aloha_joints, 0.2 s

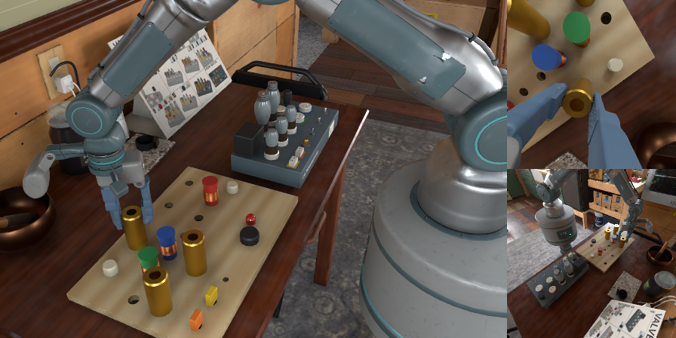R joints -31 51 85 0 44 73, 571 327 88, 0 0 -100, 67 74 0, 40. Torso joints 184. Camera -32 693 696, 48 -64 -59, -80 -60 0
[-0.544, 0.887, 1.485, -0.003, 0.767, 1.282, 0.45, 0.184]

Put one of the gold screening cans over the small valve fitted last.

[-0.544, 0.880, 1.488, -0.003, 0.772, 1.282, 0.34, 0.184]
